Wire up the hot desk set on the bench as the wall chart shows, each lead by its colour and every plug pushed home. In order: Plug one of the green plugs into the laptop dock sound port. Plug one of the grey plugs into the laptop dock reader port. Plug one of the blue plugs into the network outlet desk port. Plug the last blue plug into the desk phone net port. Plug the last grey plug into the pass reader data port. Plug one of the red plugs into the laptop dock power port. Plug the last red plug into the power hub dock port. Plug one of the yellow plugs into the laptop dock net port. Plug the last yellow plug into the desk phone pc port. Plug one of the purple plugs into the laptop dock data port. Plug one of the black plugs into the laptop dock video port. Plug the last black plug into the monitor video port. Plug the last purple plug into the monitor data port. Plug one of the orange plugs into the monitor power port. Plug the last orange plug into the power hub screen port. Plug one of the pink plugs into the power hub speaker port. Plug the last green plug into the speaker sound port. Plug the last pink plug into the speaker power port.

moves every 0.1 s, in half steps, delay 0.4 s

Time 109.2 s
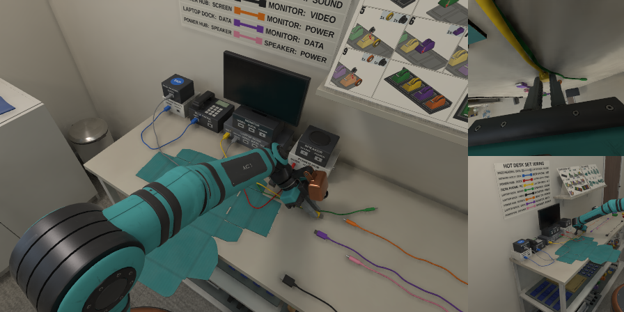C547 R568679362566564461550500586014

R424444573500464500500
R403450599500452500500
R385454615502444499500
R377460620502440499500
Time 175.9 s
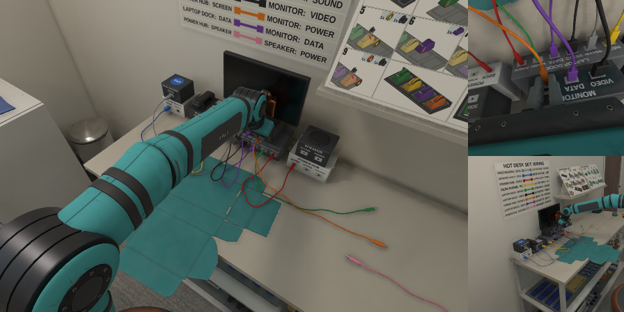C547 R527657426526588540417500555011

R500494500520500487500
R500492500525500484500
R500490500528500481500
R499488498529500483500
R499490498527500482500
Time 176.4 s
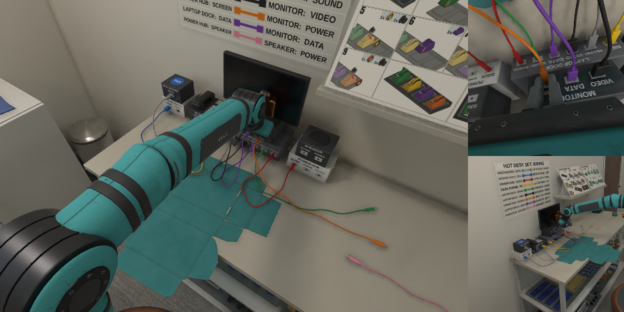C547 R527657426528586543416500555011

R499492498525500484500
R499494498522500486500
R499494498518500488500
hold
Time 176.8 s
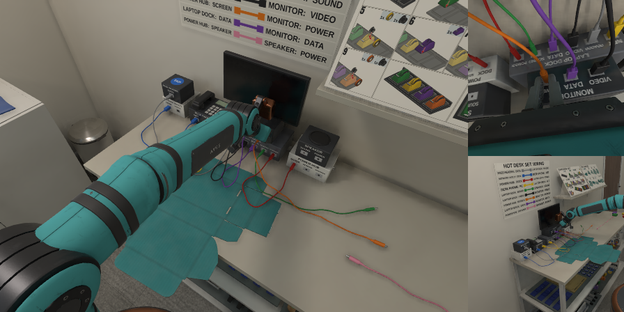C547 R527657426536575555416500555011

hold
hold
hold
hold
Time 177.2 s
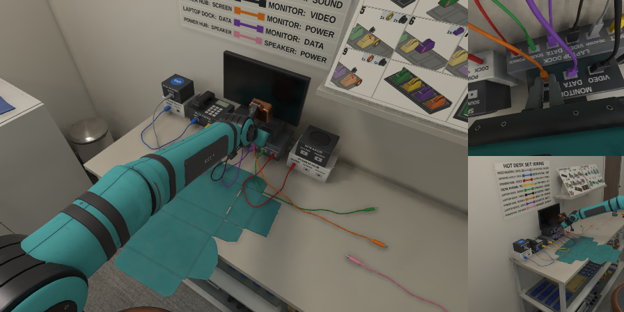C547 R528656426542565563417500555011

R502496499
R504494502
R505494504
R507494507
R508496509
R507498510
R507498510
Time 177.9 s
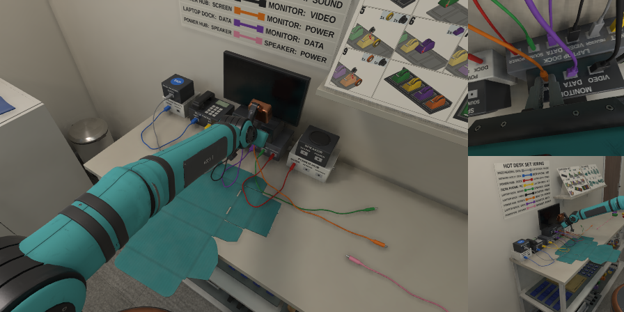C547 R528656426542564564416500555011

R509498513503500498500
R510498515
R500498500502500499500
hold
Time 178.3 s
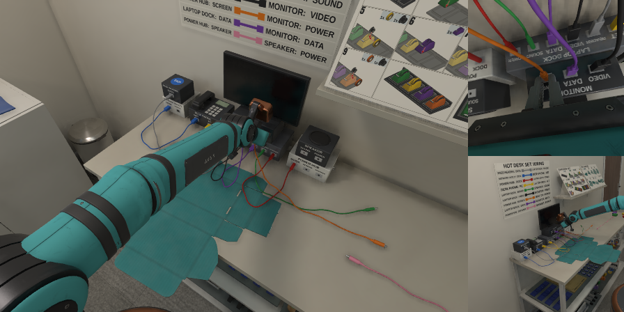C547 R528656427542565564416500555011

hold
R498498497502500499500
hold
hold
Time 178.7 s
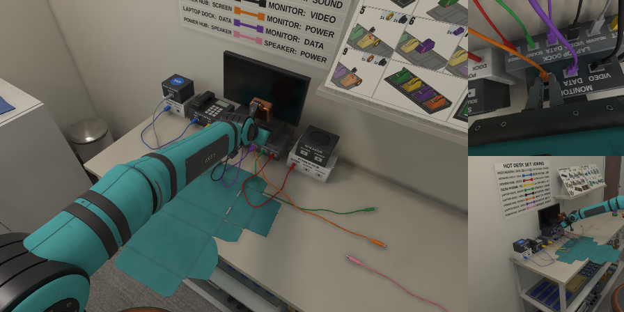C547 R528656427542565563417500555011

R501498497502500499514
R501498497502500499508
hold
R499498498
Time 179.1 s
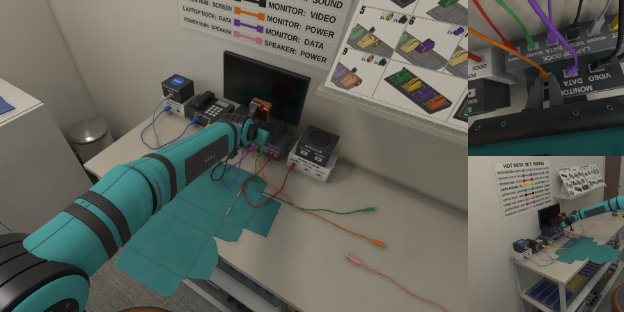C547 R528656427542564564417500555011

R497494495
R492478488
R494464473500502500500
R508454451500514500500
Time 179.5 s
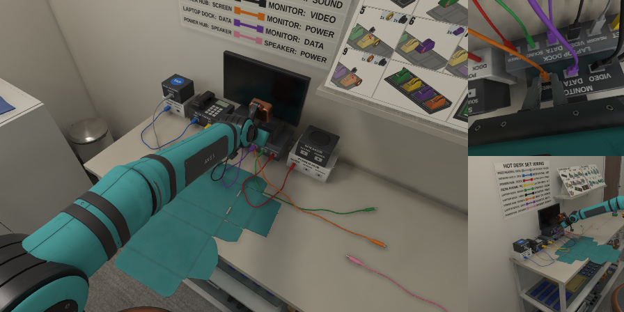C547 R528656427543564564417500555019

R532460426499528503500
R563480408499544503500
R585498397497554502500
R597512392497560503500
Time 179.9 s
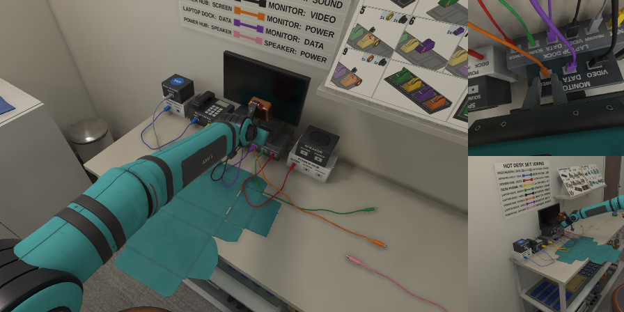C547 R528652424544564564417500556019

R602516392499564501504
R600518391499566502500
R599518391498566499500
R597518392498566499500
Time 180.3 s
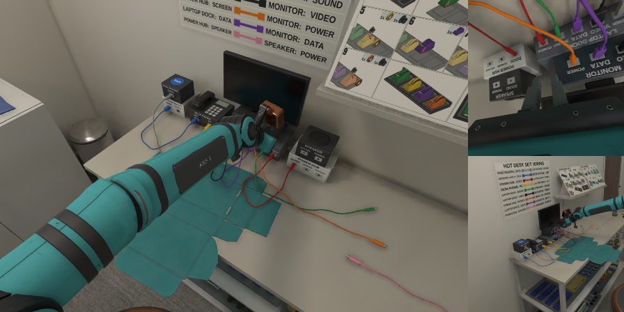C547 R537650411555565552431499573019

R594518392499564497500
R592518394499564497500
R589520392499564498500
R588520393498566498500
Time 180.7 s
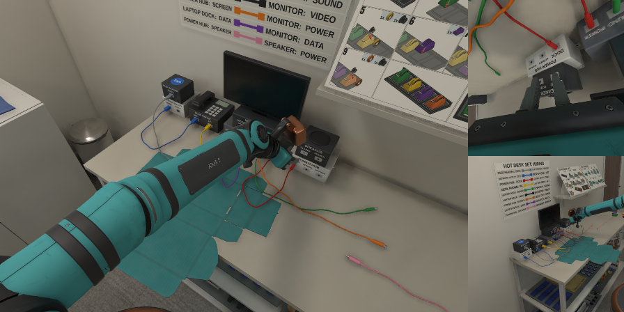C547 R553653394569566530461499592023

R587520392498566498500
R585518393498566496500
R582518397498564496500
R577516404497560496500
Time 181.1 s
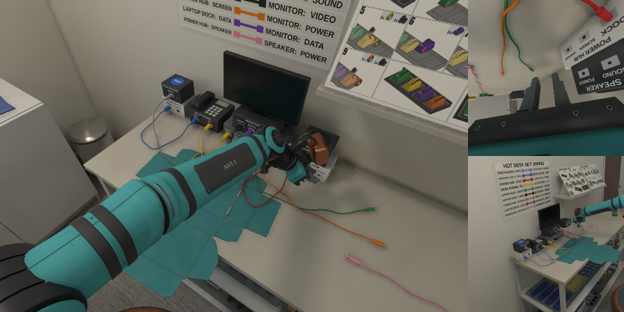C547 R569657375575566502499499600023

R567514415497552497500
R552512431497542497500
R536510447497532497500
R521506470
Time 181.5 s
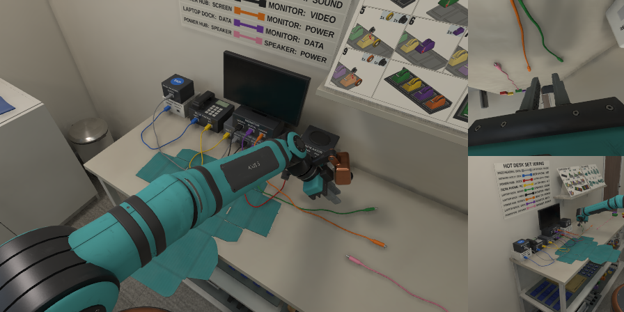C547 R581660361573565479529499596023

hold
hold
hold
R499498498
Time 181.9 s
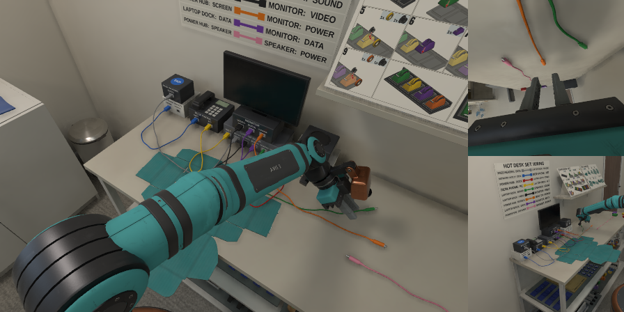C547 R590662350567563461551500586023

hold
R504500495
R518510487500498500500
R538526474500496500500
R561544458501494502500
R578556447501492502500
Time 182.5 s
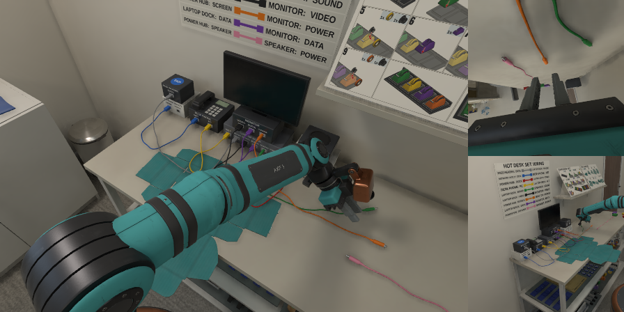C547 R590662349566563460552500585023

R580560446500492500500
R570556453502492499500
R549550466
R531540478
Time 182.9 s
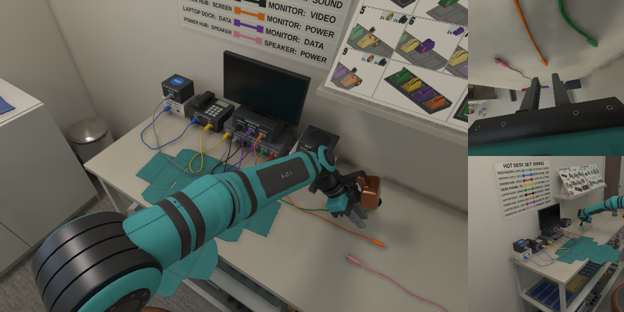C547 R597667345567563461550500587023

R516528487
R509516495
hold
hold
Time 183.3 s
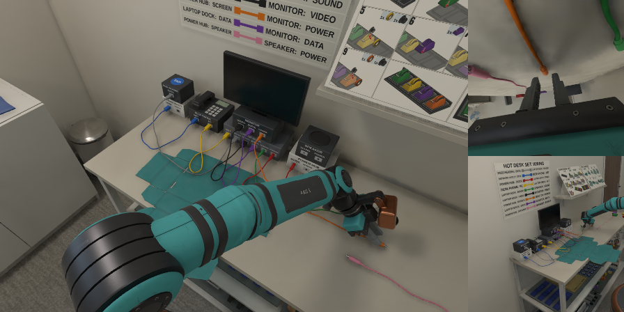C547 R609677338568564464547500588023

hold
hold
hold
R496498500
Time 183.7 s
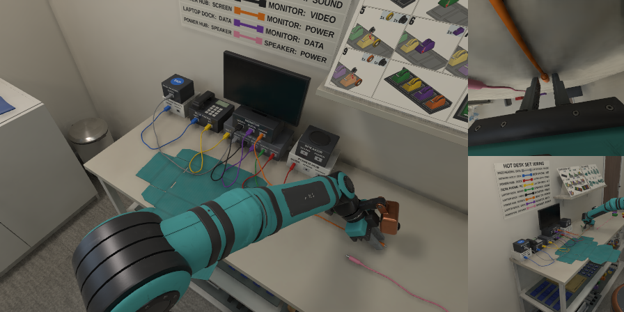C547 R610680337568564464547499588023

hold
hold
R496496502
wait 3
R497496499500500500477
hold
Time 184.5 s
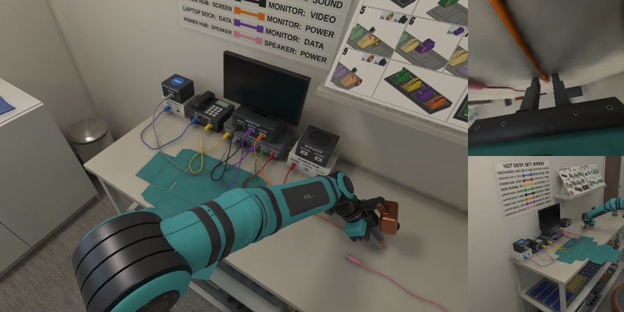C547 R610680337568564464547499588023

hold
hold
hold
R498484501
R496466502500498500500
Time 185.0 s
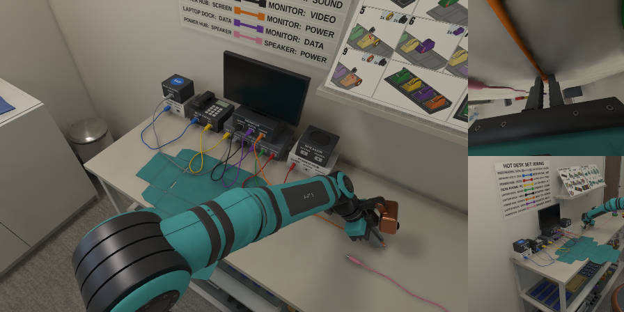C547 R610680337568564464547500588010

R488450515500488500500
R474446532501474502500
R458450550503458505500
R448458564503448507500
R444464570503442507500
R441472573502438508500
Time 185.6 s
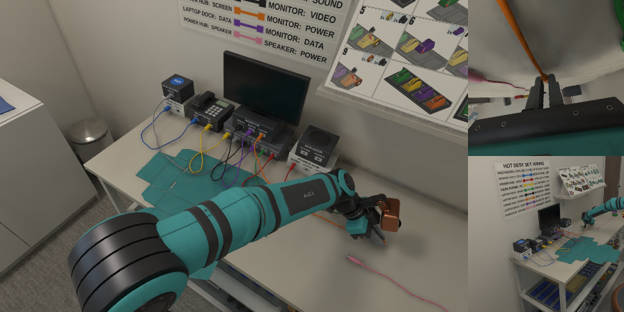C547 R609676338569564465545500589010

R439478573501436506500
R436482574501436506500
R434486575500436504500
R433488578502438504500
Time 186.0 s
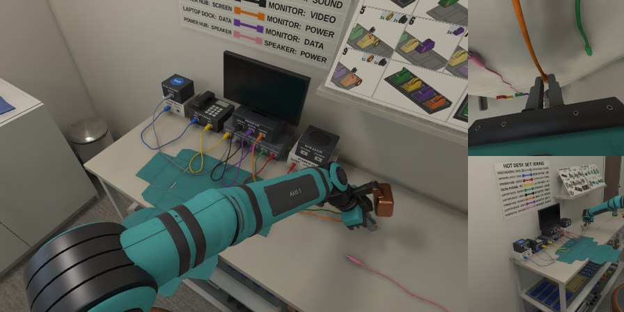C547 R602669347573566483522500598010

R432492580502438502500
R428494581502438502500
R425498582502436501500
R422500583503438499500
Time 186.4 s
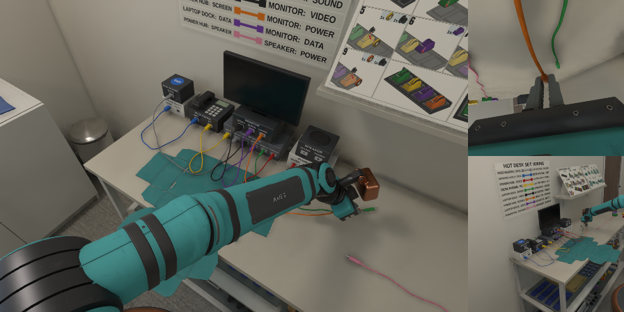C547 R593666359572569508488501599010

R424504580504440497500
R426506579506444494500
R428506574508448493500
R433508572508454494500
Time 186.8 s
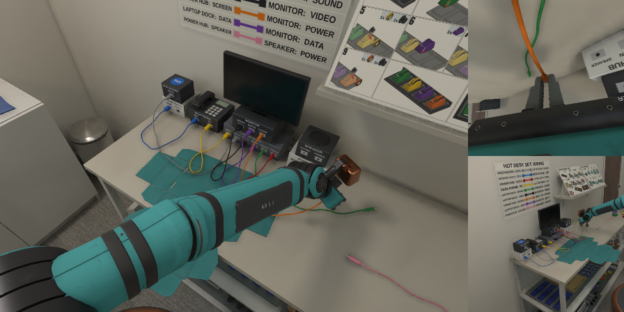C547 R580666373563570535451500587010

R441516565508460494500
R461526559507470496500
R481534546506480498500
R495534534
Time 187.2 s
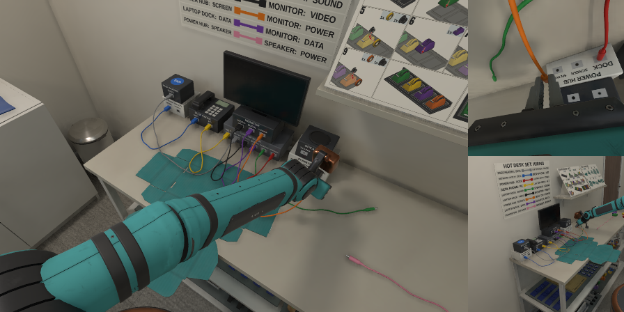C547 R570667384553568552430500571010

R502528520
hold
hold
hold
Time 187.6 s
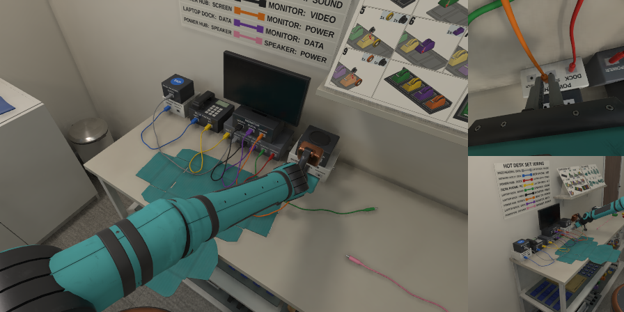C547 R563670394544564563418500557010

hold
hold
hold
hold
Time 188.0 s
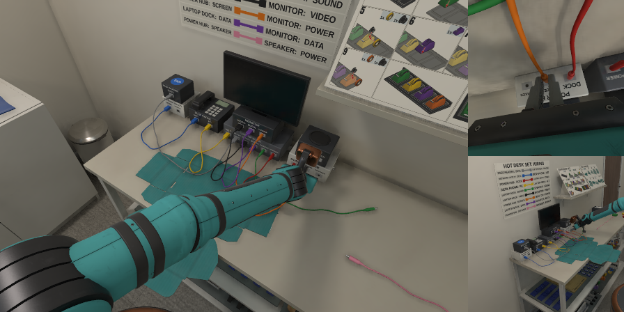C547 R563674397542564564417500555010

R499498498
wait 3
R501498502
R504496507
R507496510
R508496512
R508496512
R508496512
R506498513
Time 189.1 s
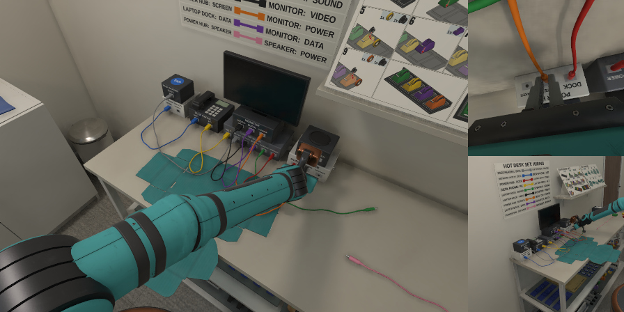C547 R564674397542564564417500555010

R508498512
R509496513499500498500
R509496513
R509498513
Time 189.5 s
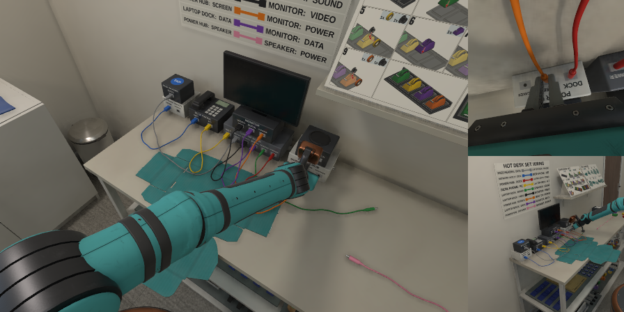C547 R565674399542564564417500555010

R508498512
R499498498500500500500
hold
R499498498502500499500
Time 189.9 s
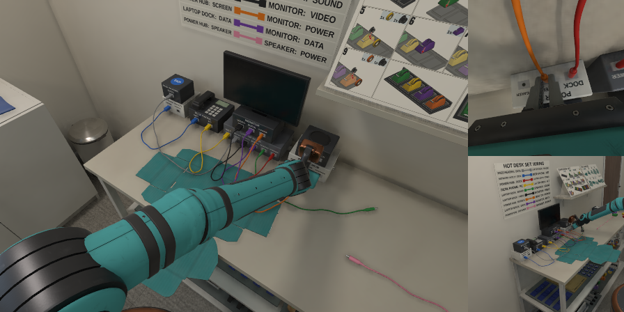C547 R566674401542565564417500555010

hold
hold
hold
R500498500500500500515
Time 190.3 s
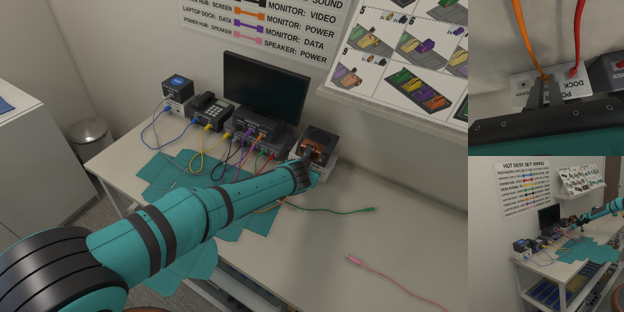C547 R566674401542565564416500555010

R500498500500500500509
R499496498
R493482490
R488466482
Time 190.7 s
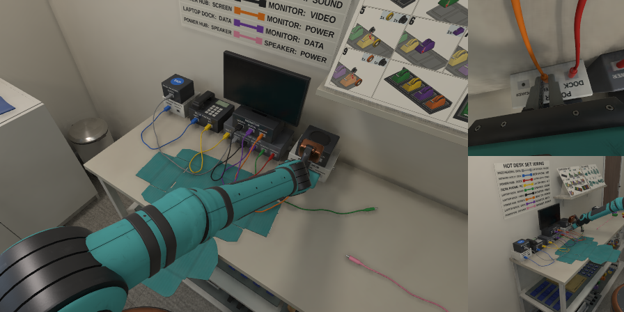C547 R566674401542564564417500555023

R491454461500490500500
R498448439498478501500
R518458417497462502500
R533468403497450502500
